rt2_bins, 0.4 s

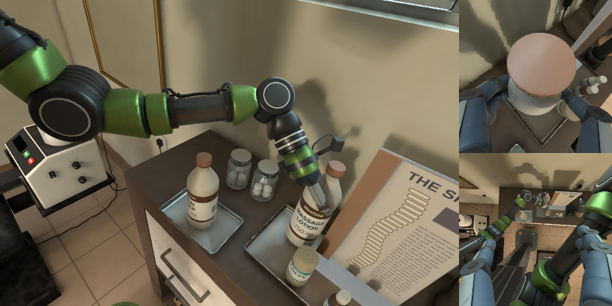R 282 -216 1692, 33 5 -94, 15 -99 0, 126, tips 0 -75 146, 12 74 147, -12 74 147. L 556 -269 1098, 42 -44 -79, -72 -69 0, 68, tips 0 42 145, 12 -43 147, -12 -43 147. Camera 136 -330 1481, 61 48 -63, 67 -73 10

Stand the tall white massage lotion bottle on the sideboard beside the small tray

0 128 128 128 128 128 128 0 128 128 128 128 128 128 128 128 128 127 131 147 128 128 128 147 128 128 128 128 128 128 128 128 128
